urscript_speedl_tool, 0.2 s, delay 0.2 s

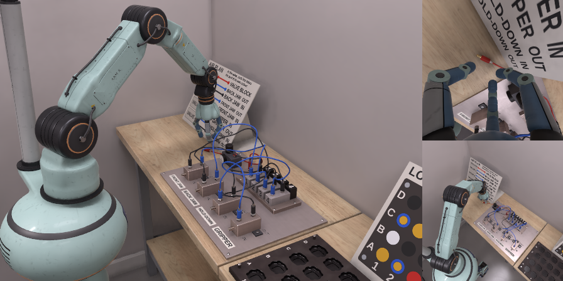R -16 690 1446, 7 100 7, 82 -1 -58, 33, tips 0 -43 147, 13 8 146, -13 8 147. Camera 755, -1 44 90, 100 2 0

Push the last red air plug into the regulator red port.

speedl(in_tool([0.005, 0.003, 0.062, 0.00, -0.01, -0.05]), a=5)
rq_move(196)
set_thumb([0.000, 0.000, 0.000])
set_index([0.000, 0.000, 0.000])
set_middle([0.000, 0.000, 0.000])
